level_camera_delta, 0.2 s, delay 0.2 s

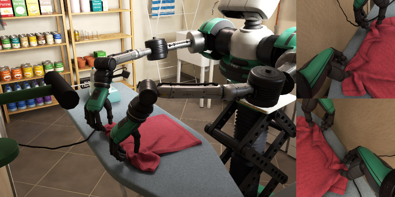R -163 461 866, 20 97 11, -52 20 -83, 27, tips 16 25 125, 21 67 125, 4 66 125, -12 67 122, -28 69 109. L -68 470 707, 21 97 12, 98 -22 2, 25, tips 14 -27 125, 21 -67 125, 4 -67 125, -12 -67 122, -27 -69 110. Base. Camera 1388, -1 38 92, 100 2 0

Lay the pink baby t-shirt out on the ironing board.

R498499500499500501510t499496499i500506500m500506500r500506500l500506500 L498498499499500501511t500505500i500495500m500495500r500494500l500494500 B500500500
